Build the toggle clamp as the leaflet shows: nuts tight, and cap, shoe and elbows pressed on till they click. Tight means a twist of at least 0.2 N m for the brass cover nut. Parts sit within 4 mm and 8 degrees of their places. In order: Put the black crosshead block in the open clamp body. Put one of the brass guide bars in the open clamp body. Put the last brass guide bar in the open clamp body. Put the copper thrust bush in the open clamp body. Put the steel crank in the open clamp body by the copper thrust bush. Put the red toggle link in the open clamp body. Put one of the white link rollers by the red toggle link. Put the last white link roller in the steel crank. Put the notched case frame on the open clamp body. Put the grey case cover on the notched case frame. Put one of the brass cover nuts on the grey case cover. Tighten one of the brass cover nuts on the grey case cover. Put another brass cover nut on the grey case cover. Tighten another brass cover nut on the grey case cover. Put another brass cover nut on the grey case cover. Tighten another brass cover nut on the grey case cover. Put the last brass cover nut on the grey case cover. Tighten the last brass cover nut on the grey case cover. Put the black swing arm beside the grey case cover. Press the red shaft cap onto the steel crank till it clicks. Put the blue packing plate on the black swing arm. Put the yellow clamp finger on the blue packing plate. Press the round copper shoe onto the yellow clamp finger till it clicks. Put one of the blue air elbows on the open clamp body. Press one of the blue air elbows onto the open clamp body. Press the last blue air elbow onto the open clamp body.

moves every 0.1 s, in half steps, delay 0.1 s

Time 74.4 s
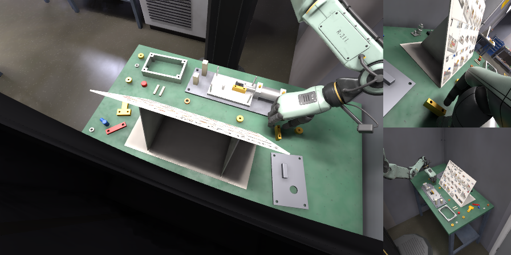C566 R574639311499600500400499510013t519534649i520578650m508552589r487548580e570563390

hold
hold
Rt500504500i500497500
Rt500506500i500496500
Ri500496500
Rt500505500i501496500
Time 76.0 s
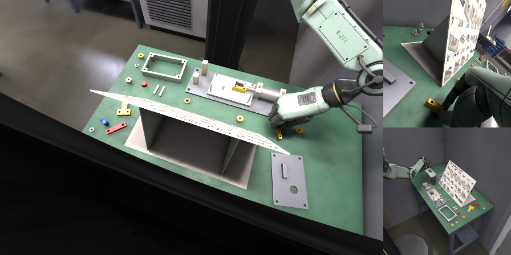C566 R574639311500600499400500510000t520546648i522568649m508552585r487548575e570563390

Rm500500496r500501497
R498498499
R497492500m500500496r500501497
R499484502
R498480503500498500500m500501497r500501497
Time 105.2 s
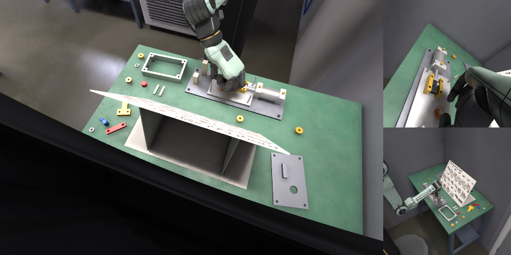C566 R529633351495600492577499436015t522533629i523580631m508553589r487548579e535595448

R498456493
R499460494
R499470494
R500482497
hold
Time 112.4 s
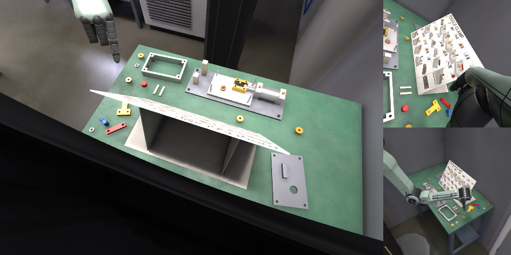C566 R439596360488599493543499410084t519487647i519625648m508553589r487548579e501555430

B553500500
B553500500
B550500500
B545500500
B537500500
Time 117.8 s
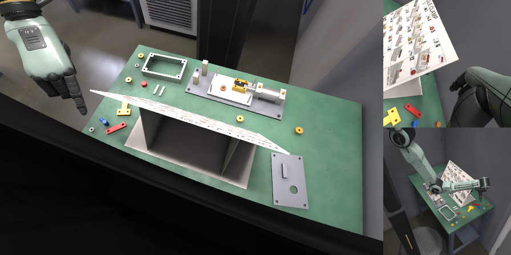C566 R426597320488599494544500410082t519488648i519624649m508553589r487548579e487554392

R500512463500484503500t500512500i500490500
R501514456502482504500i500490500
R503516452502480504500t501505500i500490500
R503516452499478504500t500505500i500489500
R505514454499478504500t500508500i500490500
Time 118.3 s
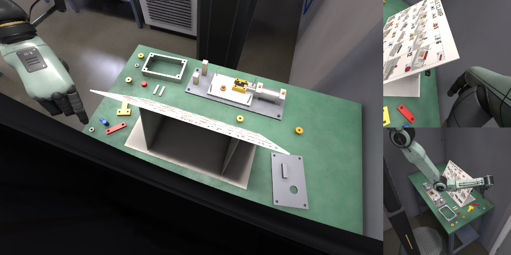C566 R426600311486599494555502417058t519503649i520607650m508553589r487548579e482550384

R508512459499478504500t500509500i500490500
R511512466498478503500t500510500i500490500
R516512475494478501500t500510500i500489500
R522510481494476501500t500510500i500489500
R525510484492474501500t500510500i500494500
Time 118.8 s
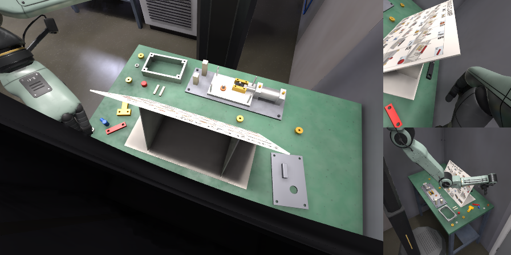C566 R428604299485598489573503432035t519517649i520589650m508553589r487548579e478545376

R525510484492472501500t500510500i500496500
R525510486493472500500t500500499i500496499
R525510486493474500500t501503499i501492499m500500498r500501498
R525510486493474500500t500502500i500499500m499500500r500500501
R525510486493472500500t500504500m500500501r500500501
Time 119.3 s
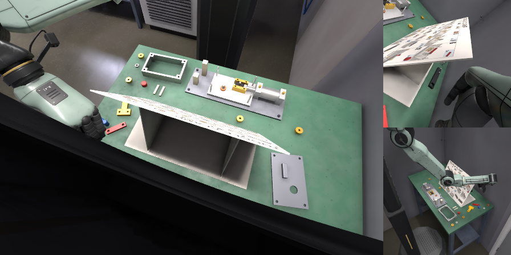C566 R435608294489597478588500453021t519526648i520579650m508553589r487548579e477543372

R525508486493472500500t500500501
R525510486494474501500t500503500
R525510484493476502500i500501500
R529512482492476501500t500502500
R536514482491476498500
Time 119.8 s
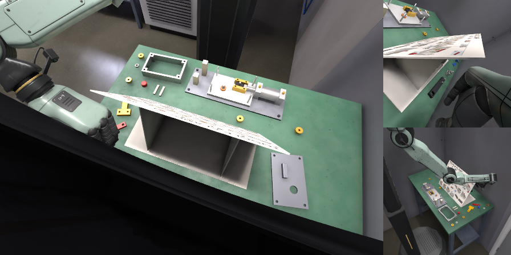C566 R442610290495595470597498478017t520531649i520580650m508553590r487548580e476539367

R540518480491478498500
R544520478490480500500
R546520479490480500500
R546520479492480501500
R544520478492480501500
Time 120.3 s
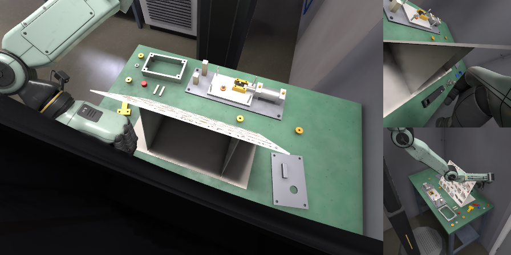C566 R454615283502592461600497499017t520531649i520581650m508553590r487548580e477537362

R546520479493484500500
R548518479494488501500
R551514478497492500500
R550512480
R551510478
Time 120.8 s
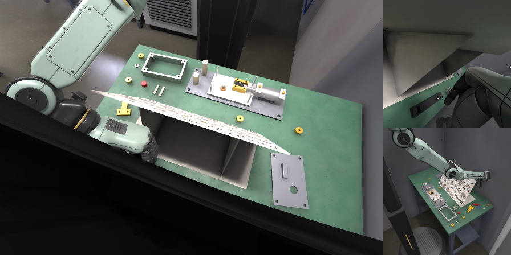C566 R467621277507590457599498513017t520531649i520581650m508553590r487548580e482536357

R552510477499500502500
R550510477500500503500
R547512480
R546510482502502501500
R543508482503502502500
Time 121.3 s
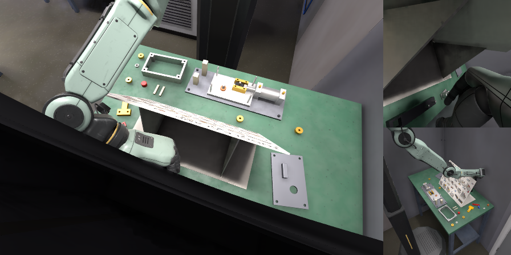C566 R481624271506590457599500513017t520531649i520581650m508553590r487548580e489538355

R540508483503502502500
R540510483505504504500
R538510486508506503500
R535510486506506505500
R532510487505504504500
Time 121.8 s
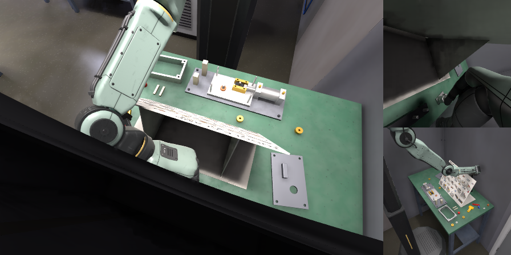C566 R492627266502592462600502510017t520531649i520581650m508553590r487548580e495539353

R530510487505504504500
R523506490505504504500
R514504495
R506500499
R502500501
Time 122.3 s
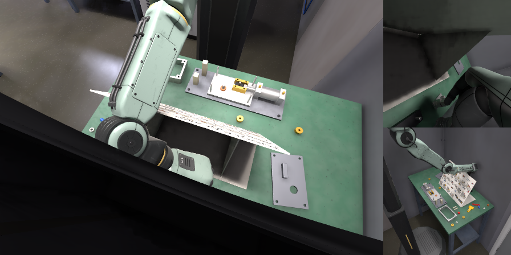C566 R499629263497594466600505506017t520531649i520581650m508553590r487548580e499538350

hold
R500500500
hold
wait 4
R504500498
R508498496
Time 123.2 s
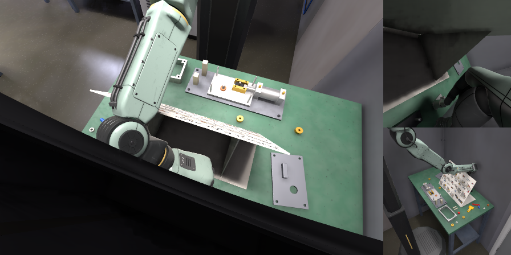C566 R499629263498594466600505506017t520531649i520581650m508553590r487548580e499538350

R514498495
R521498496
R525496494
R525496494503500500500
R522498494503504500500
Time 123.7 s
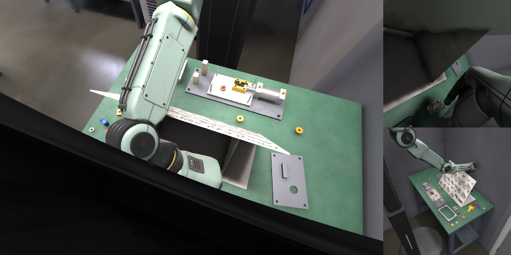C566 R504628262497594466600505506017t520531649i520581650m508553590r487548580e501539350

R519500494503506500500
R514506495506510499500
R506510495507514500500
R502514497509514502500
R502516497510514500500
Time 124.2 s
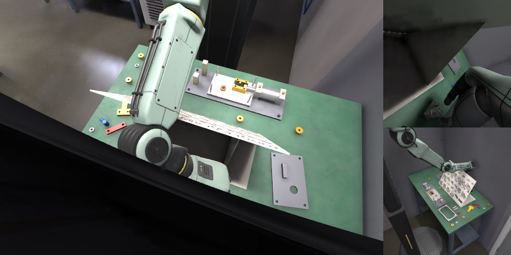C566 R508629261495596471600505499017t520531649i520581650m508553590r487548580e504538348

R502514497508514499500
R500512497507514500500
R500514500504510501500
R501512498504508501500
R501508498503506500500
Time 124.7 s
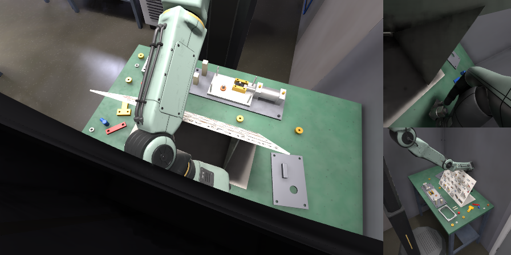C566 R508634261492598480599506486017t520531649i520581650m508553590r487548580e503534344

R498504499
R497502500500502500500
hold
R502500501
hold
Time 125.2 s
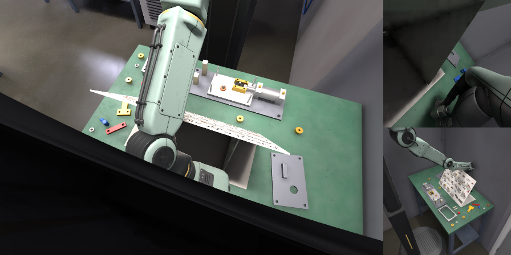C566 R508635260491598481598506483017t520531649i520581650m508553590r487548580e503532342

hold
hold
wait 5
Rt500504500i500497500
Rt500507500i501493500
Rt500507500i501490500
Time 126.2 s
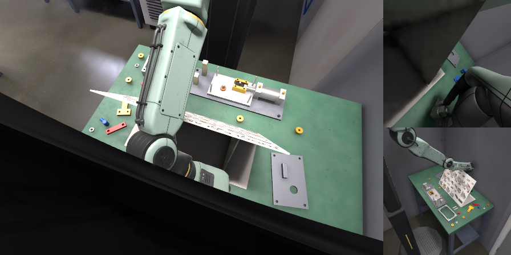C566 R508635260491598481598506483016t520532649i520580650m508553590r487548580e503533343

Rt500505500i501495500
Rt500505500i501496500
Rt500504499i501495499
Rt501514495i502485495m500500497r500500497
Rt502522492i503478491m500499496r500500496
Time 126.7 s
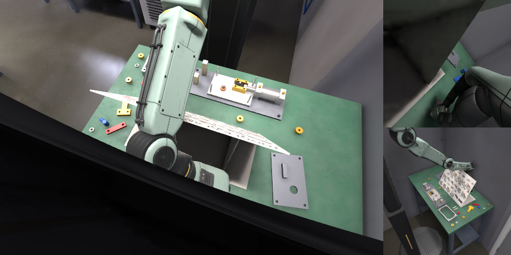C566 R508635260491598481598506483003t520540649i522571650m508553590r487548580e503533343

Rt502519493i503481492
Rm500500496r500500496
Rm500500496
Rt502520493i504481493m500500496r500500497
Rt502521493i504479492m500500496r500501497
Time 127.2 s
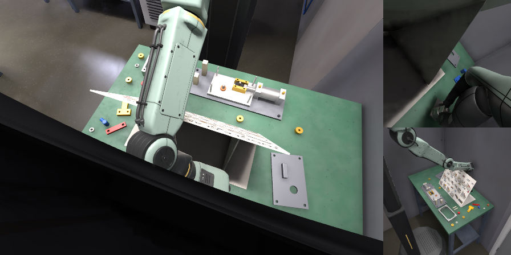C566 R508635260491598481598506483001t520541648i522569649m508552584r487548574e503533343

Rm500500496r500501497
Rm500500496r500501497
R500498500500498500500t502519494i502481493r500501497
R499494502500496500500t502518494i501482493m500501498
R499490502497494500500t502517494i501483493m500501498r500501498
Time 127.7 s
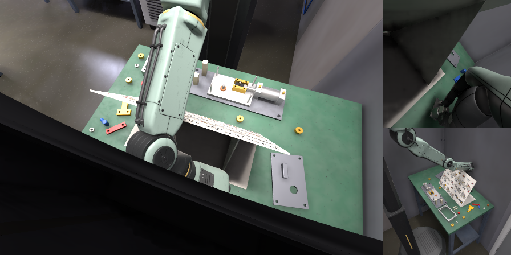C566 R508635260491598481599505484000t520541648i523569650m508552578r487550569e503532342

R498488503494492501500t503515495i502484494m500502498r500502499
R494484508492488501500i503485495m500501499
R486480509490484500500t503514496
R480480510490482500500i502485495
R474480511489482502500
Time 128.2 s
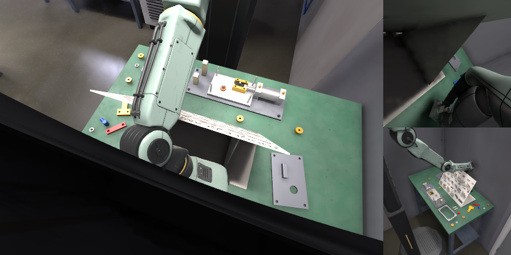C566 R507631261493596474600505494002t519541648i522570650m508554575r487552567e503538348

R473482512489484502500t502513496i501486495
R472480511490486500500t503512496i502487495
R469482512491486498500i502488496
R468484513492490497500t502511497
R465488514495494496500t502514496i502486495
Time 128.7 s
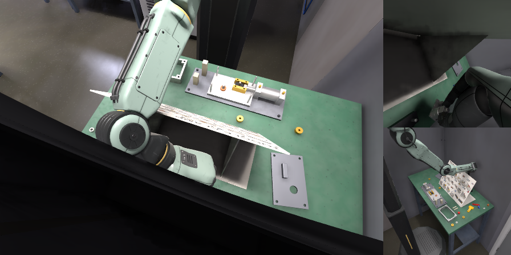C566 R499625264498593463599506509002t520541648i522569650m508554575r487552567e500541354

R465490514496496495500t502515496i502485495
R464490515496498495500
R464490515496498495500t502514496
R464490515496498495500t502513496i502486495
R461490516496498495500t502511497i502488496
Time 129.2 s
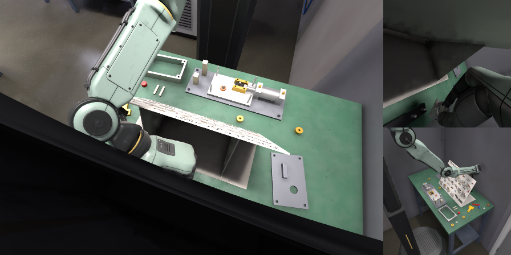C566 R490623267503591459599502512002t520541648i521570650m508554575r487552567e495541356

R460492517t502510497i502489496
R456490519498500499500t502509497
R454490518i501490497
R457492518t501511497i501489497
R458492519500500500500t501514496i502487495
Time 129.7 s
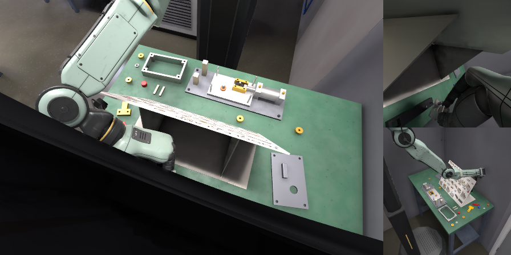C566 R479620272507590457599499513003t520541648i522570650m508554575r487552567e488540358

R457492521500500497500i502486495
R456492519t501512497i502487496
R456490519i502487496
R456488519503504500500
R454486521506512499500t502510497i502489496
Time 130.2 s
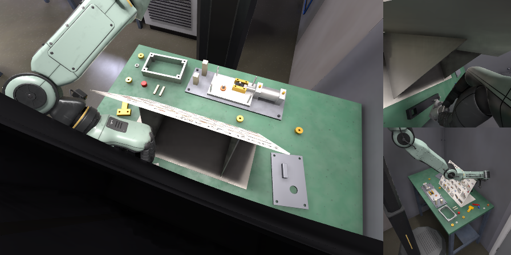C566 R466618278508589456599498513002t520541649i521570650m508554575r487552567e482538359

R453482523507516500500t502508498i502491497
R452480524510520500500t501507498i501492497
R452478524512522501500
R452478524512522501500t501507498
R453480523510524500500t501509497i501491497
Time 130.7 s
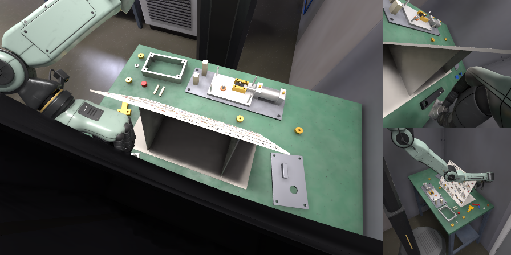C566 R452613285501593462600497497003t520541649i521570650m508554575r487552567e478538364

R458480519510524500500t501511497i502489497
R465484517508524499500t501512497i502488496
R472486514507524500500t501513496i502486495
R475488516507526500500t502511496i502487495
R476490515507526500500t502510497i502489496
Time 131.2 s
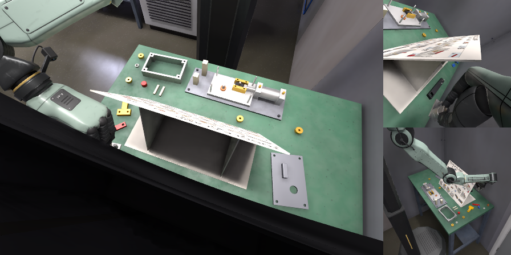C566 R441608291494596471596498474002t520541649i521570650m508554575r487552567e476540368

R476490515507526500500
R478490513506524499500t501515496i502486495
R478490513506524499500t502516495i503484494
R478488513507526500500t502517495
R478490513507526500500t502516495
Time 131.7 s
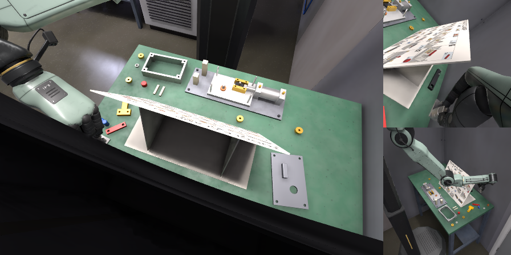C566 R435606295489597479588500453002t520541648i522569650m508554575r487552567e477543373

R478490513506524499500
R478490513506524499500t502514496i502485495
R478488516506526499500
R482488524506526499500
R488486533503524500500t502512496i501486495
